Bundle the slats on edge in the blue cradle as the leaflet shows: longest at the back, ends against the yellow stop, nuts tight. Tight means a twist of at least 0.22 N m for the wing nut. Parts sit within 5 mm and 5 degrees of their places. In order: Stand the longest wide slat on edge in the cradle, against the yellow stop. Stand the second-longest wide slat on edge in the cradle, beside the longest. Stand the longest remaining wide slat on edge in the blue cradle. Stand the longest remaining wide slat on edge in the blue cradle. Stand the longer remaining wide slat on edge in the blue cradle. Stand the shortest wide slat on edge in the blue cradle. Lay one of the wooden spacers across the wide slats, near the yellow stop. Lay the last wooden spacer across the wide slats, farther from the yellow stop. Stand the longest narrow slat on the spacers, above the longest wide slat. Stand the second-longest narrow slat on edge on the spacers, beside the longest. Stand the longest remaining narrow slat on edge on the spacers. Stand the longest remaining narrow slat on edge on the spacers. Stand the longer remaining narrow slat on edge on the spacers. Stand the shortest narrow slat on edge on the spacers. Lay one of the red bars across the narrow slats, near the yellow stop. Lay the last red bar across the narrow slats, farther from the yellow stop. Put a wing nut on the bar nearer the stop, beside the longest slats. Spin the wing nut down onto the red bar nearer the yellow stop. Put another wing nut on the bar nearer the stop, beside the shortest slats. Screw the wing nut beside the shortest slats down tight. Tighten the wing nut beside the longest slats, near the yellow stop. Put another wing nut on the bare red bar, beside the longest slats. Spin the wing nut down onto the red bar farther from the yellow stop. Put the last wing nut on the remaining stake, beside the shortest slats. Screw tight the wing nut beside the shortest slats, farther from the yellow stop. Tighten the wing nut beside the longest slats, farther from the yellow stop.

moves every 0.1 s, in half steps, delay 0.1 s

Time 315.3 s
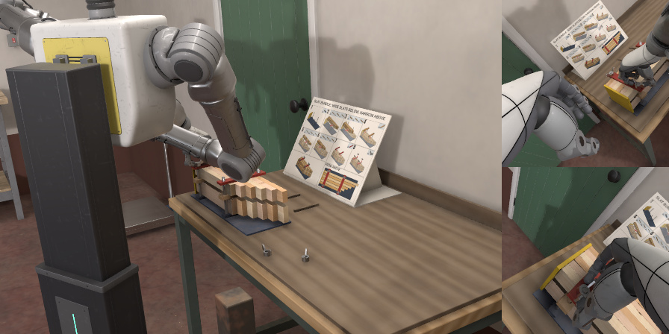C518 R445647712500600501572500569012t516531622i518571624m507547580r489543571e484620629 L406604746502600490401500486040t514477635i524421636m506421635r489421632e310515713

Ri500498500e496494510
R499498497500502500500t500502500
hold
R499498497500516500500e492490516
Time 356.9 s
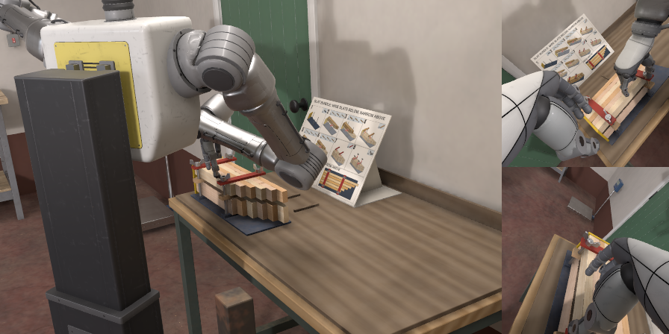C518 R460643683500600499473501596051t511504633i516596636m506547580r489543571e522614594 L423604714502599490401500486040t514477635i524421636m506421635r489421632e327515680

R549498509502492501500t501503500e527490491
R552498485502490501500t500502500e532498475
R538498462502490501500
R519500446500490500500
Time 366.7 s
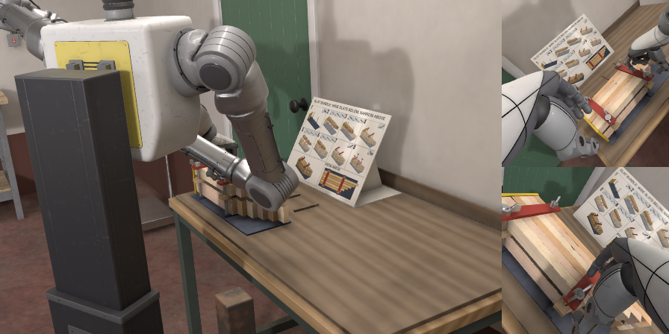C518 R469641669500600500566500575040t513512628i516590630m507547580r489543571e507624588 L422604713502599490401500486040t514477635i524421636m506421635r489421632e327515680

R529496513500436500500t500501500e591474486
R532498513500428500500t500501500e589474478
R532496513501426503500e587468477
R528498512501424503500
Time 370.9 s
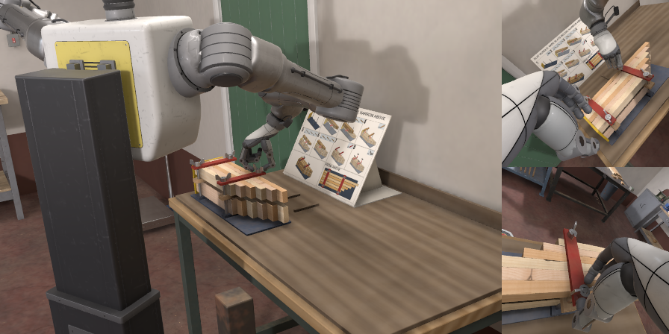C518 R495647684501600499402501519012t516530622i518571624m507547580r489543571e551581601 L423604713502599490401500486040t514477635i524421636m506421635r489421632e327515680

R500498496502566501500t500502500i500497499m500500501r500500499
R500498496503566499500t500500501i500502501r500500501
R499500497503568499500
R499500497502568501500
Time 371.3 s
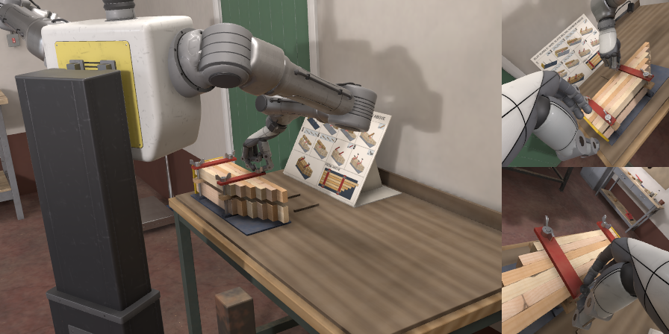C518 R495647683501600499421501562011t516531622i519569623m507546580r489543571e555586591 L423604713502600490401500486040t514477635i524421636m506421635r489421632e327515680

R500500496502566501500
R500500496503556499500i498502500
R499500497503544499500t500502499
R499500497503526499500
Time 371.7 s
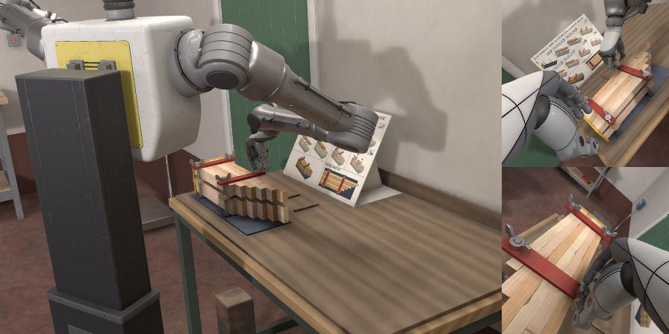C518 R495647683500600499454501589011t516530623i519570624m507547580r489543572e551597585 L423604713502599490401500486040t514477635i524421636m506421635r489421632e327515680

Rt500503499
hold
hold
R501500498500536500500
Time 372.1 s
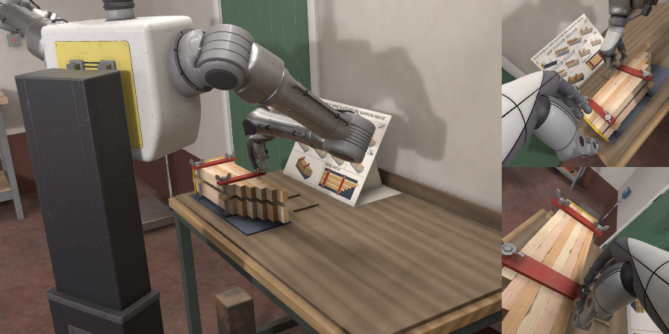C518 R495647683500600500460500592011t516530622i518570623m507547580r489543572e550598584 L423604713502599490401500486040t514477635i524421636m506421635r489421632e327515680

R502500497500566500500t500504500i498502501
R500498496500554500500
R499498497501524498500t501504499i500497499m500500499r500500499
Rt501508497i501492497m500500497r500500497
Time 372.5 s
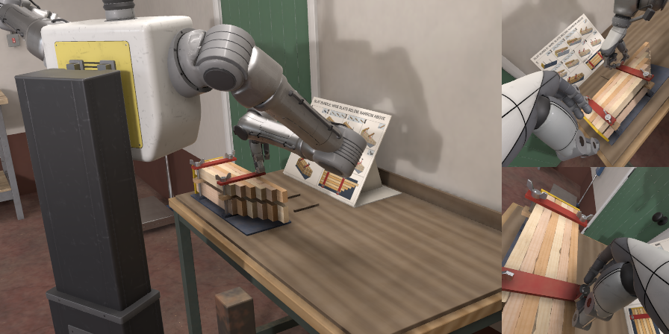C518 R495647683500600500490500599012t516530623i518571624m507547580r489543572e543606582 L422604713502600490401500486040t514477635i524421636m506421635r489421632e327515680

Rt501509497i501492497m500500496
R499500497500506500500t501508498i501494498r500500497
R500498496500530500500t501507498m500500497r500500497
R500498496500550500500m500500497r500500497
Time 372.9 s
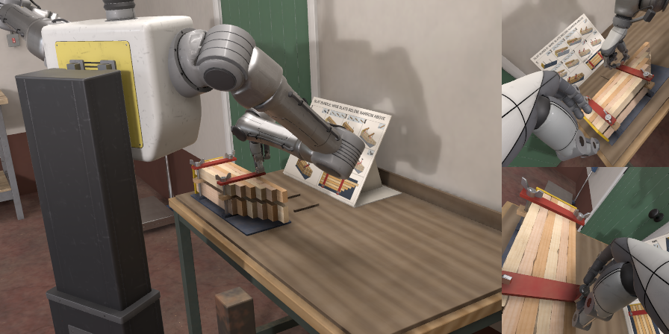C518 R495647683500600500493500600011t516530622i519569623m507547577r489543568e541608582 L423604713502599490401500486040t514477635i524421636m506421635r489421632e327515680

R498498496501542498500t501507498m500500497r500500497
Rm500500497r500501497
Rm500500497r500501497
Rm500500497r500501497
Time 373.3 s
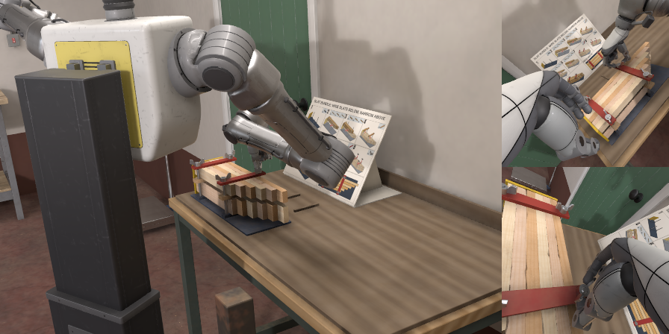C518 R495647683500600500514500599012t516530622i520569623m507547573r489544564e537612583 L423604713502599490401500486040t514477635i524421636m506421635r489421632e327515680

R499498497500506500500
R499500497500524500500t501508498m500501497r500501498
R498498496500542500500
R498498496500534500500
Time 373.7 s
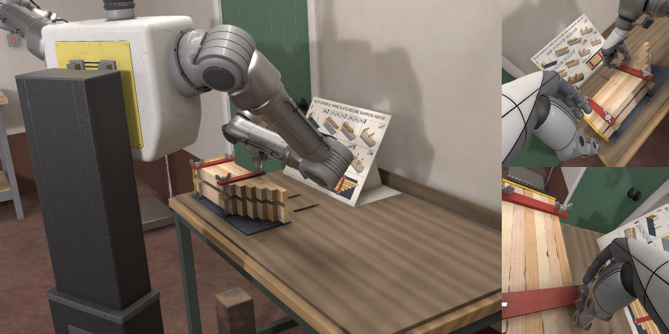C518 R495647683500600500523500597012t516530622i520569623m507547569r489545562e533614583 L423604713502600490401500486040t514477635i524421636m506421635r489421632e327515680

Rt501508498i499494498m500501499r500501499
Rt501508498
Rt501508498
Rt501508498
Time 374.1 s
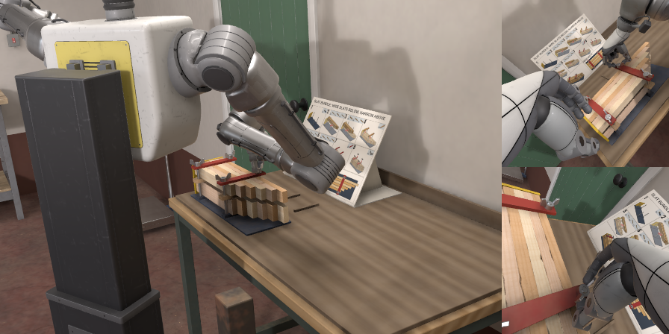C518 R495647683500600500532500595013t516530622i520569623m507549568r489546560e531615584 L423604713502599490401500486040t514477635i524421636m506421635r489421632e327515680

R499498497500492500500t500503501i499500501m500499502r500499502e512490503
R499496497500478500500t498493503i497511504m500499506r500498506e526484500
R499494497500474500500t497484505i497519506m500499511r500498507
R499490497500478500500t496481504i497520505r500499506
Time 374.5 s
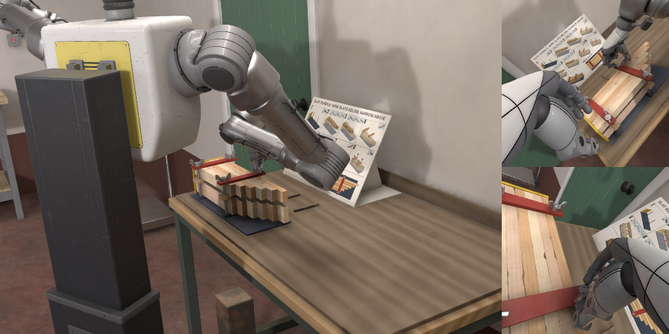C518 R495647683500600500519500598022t515524625i517579628m507547574r489544565e535612583 L423604713502600490401500486040t514477635i524421636m506421635r489421632e327515680

R502474497500488500500t498488502i499511502m500500506r500499506
R501454494t499496500i500503500
R508432484m500500501
R515420469t500501500e532472501
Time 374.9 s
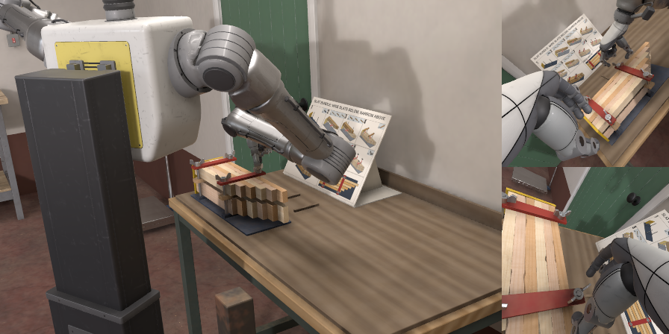C518 R495638682500600500514500599039t513513628i516589629m507547580r489543571e539609584 L423604714502599490401500486040t514477635i524421636m506421635r489421632e327515680

R529424442
R540436421
R544444410
R541450415
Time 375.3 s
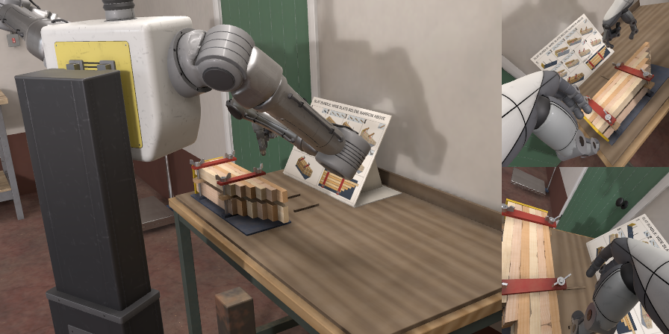C518 R502625668500600501514499599038t513513628i516589629m507547580r489543571e548606576 L423604713502599490401500486040t514477635i524421636m506421635r489421632e327515680

R531462435
R520476456
R511486479
hold
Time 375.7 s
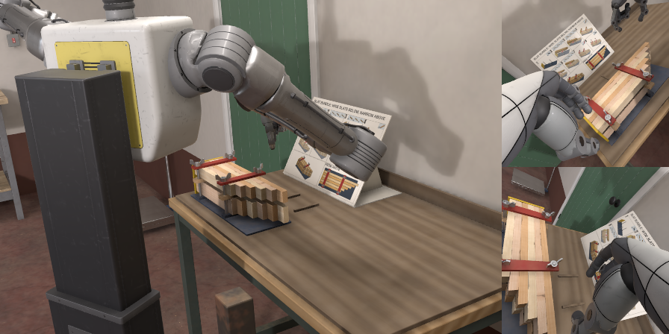C518 R507619659500600500514500599038t513513628i516589629m507547580r489543571e553604569 L423604713502600490401500486040t514477635i524421636m506421635r489421632e327515680

R502498497
hold
hold
hold
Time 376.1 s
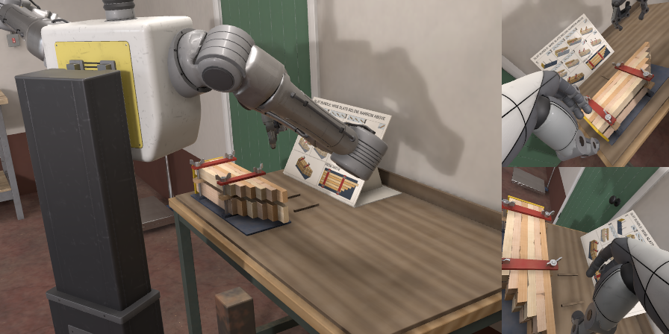C518 R507619659500600500514500599038t513513628i516589629m507547580r489543571e553603569 L423604713502599490401500486040t514477635i524421636m506421635r489421632e327515680

hold
hold
hold
hold
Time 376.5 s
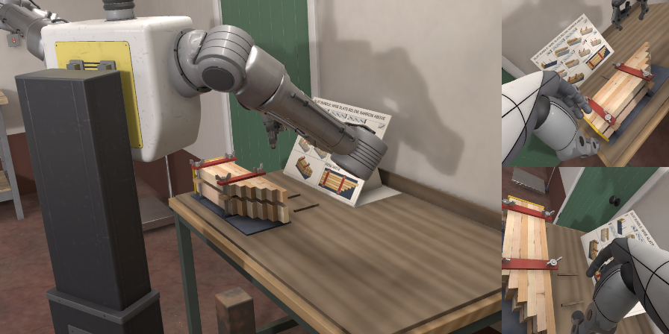C518 R507619659500600499514500599038t513513628i516589629m507547580r489543571e553603569 L423604713502600490401500486040t514477635i524421636m506421635r489421632e327515680

hold
hold
hold
hold
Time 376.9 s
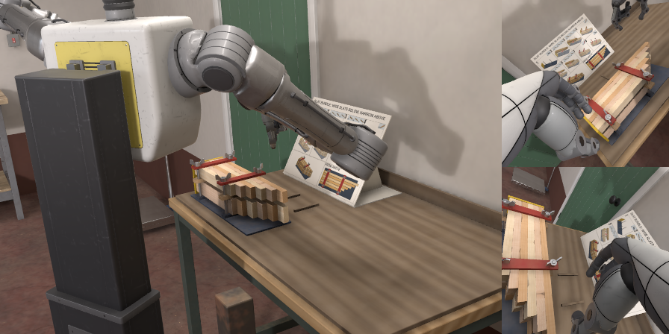C518 R507619659500600500514500599038t513513628i516589629m507547580r489543571e553603569 L423604713502600490401500486040t514477635i524421636m506421635r489421632e327515680

done
